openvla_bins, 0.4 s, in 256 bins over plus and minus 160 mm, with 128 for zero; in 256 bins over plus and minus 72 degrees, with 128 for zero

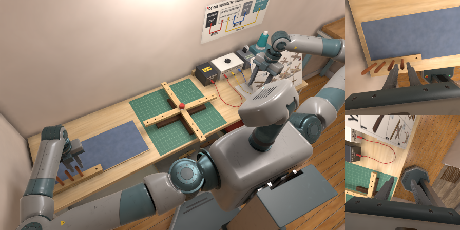R 427 -144 1190, -14 67 73, 64 62 -45, 60. L -428 232 1041, -2 61 79, 86 -39 32, 29. Base. Camera 1101, 3 -60 -80

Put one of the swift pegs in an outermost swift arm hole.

128 128 128 128 128 128 120 128 143 148 128 128 128 58 128 128 128
